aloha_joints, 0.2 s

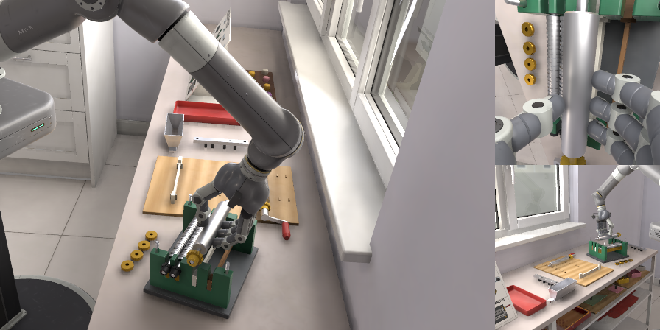R joints -14 52 2 77 -25 87 -20, 591 152 157, -38 -6 -92, 91 15 -39, 24, tips 0 -25 175, 30 22 178, 0 22 178, -30 22 178. Torso joints 781. Base. Camera 961 -597 858, -32 78 -54, 89 44 10
[-0.239, 0.913, 0.033, 1.347, -0.431, 1.518, -0.350, 0.16, 0.000, -0.025, 0.175, 0.030, 0.022, 0.178, 0.000, 0.022, 0.178, -0.030, 0.022, 0.178, 0.781, 0.000, 0.000, 0.000]

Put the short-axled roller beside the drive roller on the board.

[-0.248, 0.870, 0.036, 1.376, -0.427, 1.513, -0.338, 0.06, 0.000, -0.009, 0.169, 0.030, 0.011, 0.174, 0.000, 0.012, 0.175, -0.030, 0.013, 0.175, 0.781, 0.000, 0.000, 0.000]
